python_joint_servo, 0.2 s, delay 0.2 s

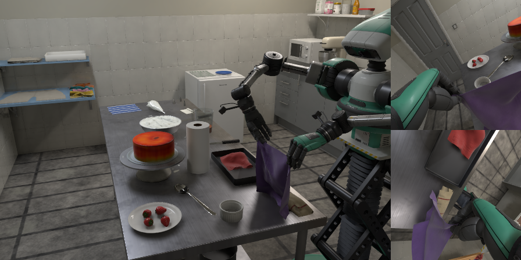R joints 109 40 -117 88 134 -79 140, 450 -90 1069, -12 82 -55, -44 -54 -72, 0, tips 14 42 124, 24 50 126, 4 49 127, -12 47 121, -28 49 109. L joints 113 59 -124 138 24 -65 108, 453 127 1073, 35 -15 -93, -94 -8 -34, 0, tips 14 -40 125, 21 -49 125, 5 -48 126, -13 -47 122, -28 -49 109. Torso joints 351. Base. Camera 1100 1073 1594, -28 -90 -34, -95 30 -1
right.servo_j([1.908, 0.701, -2.036, 1.542, 2.333, -1.384, 2.445])
right.gripper.move(0.000)
right.move_thumb(0.014, 0.042, 0.124)
right.move_index(0.024, 0.050, 0.126)
right.move_middle(0.004, 0.049, 0.127)
right.move_ring(-0.012, 0.047, 0.121)
right.move_little(-0.028, 0.049, 0.109)
left.servo_j([1.976, 1.031, -2.164, 2.409, 0.413, -1.131, 1.889])
left.gripper.move(0.000)
left.move_thumb(0.014, -0.040, 0.125)
left.move_index(0.021, -0.049, 0.125)
left.move_middle(0.005, -0.048, 0.126)
left.move_ring(-0.013, -0.047, 0.122)
left.move_little(-0.028, -0.049, 0.109)
torso.move(0.351)
base.move(0.000, 0.000, 0.000)

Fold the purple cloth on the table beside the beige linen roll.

right.servo_j([1.885, 0.630, -2.046, 1.447, 2.311, -1.359, 2.376])
right.move_thumb(0.017, 0.059, 0.117)
right.move_index(0.020, 0.038, 0.121)
right.move_middle(0.004, 0.042, 0.123)
right.move_ring(-0.012, 0.047, 0.122)
right.move_little(-0.028, 0.050, 0.109)
left.servo_j([1.947, 1.004, -2.171, 2.322, 0.392, -1.070, 1.890])
left.move_thumb(0.017, -0.061, 0.117)
left.move_index(0.020, -0.038, 0.121)
left.move_middle(0.005, -0.043, 0.123)
left.move_little(-0.028, -0.050, 0.109)
torso.move(0.352)
